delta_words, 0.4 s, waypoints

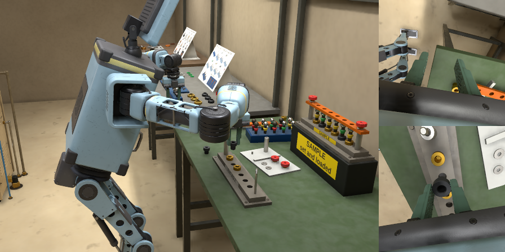R 175 607 1416, 0 100 1, 97 0 23, 29. L -85 597 1964, 0 100 0, 97 0 24, 46. Base. Camera 731, 0 36 93, 100 0 0

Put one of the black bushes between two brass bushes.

R right 2 down 33 near 15 tipaway 0 close 29 L right 0
